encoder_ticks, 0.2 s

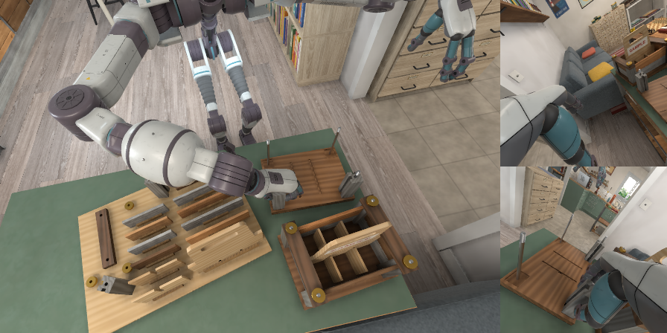R joints 125 35 -91 84 111 -57 -37, 827 -23 843, -1 1 -100, 19 98 1, 30, tips 22 32 153, 34 82 155, 9 82 154. L joints 84 71 -13 110 71 -94 24, 679 499 1046, 0 1 -100, -100 -1 0, 119, tips 21 14 152, 30 -130 154, 6 -130 154. Torso joints 277. Camera 1088 -155 1523, -49 11 -86, 34 94 -7
3472,2442,1016,3002,3314,1397,1633,30,22,32,153,34,82,155,9,82,154,2999,2861,1896,3303,2861,977,2316,119,21,14,152,30,-130,154,6,-130,154,277

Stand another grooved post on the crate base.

3472,2443,1016,3000,3314,1395,1631,15,26,66,141,31,63,149,8,66,148,3000,2860,1895,3303,2861,976,2316,119,21,14,152,30,-130,154,6,-130,154,277
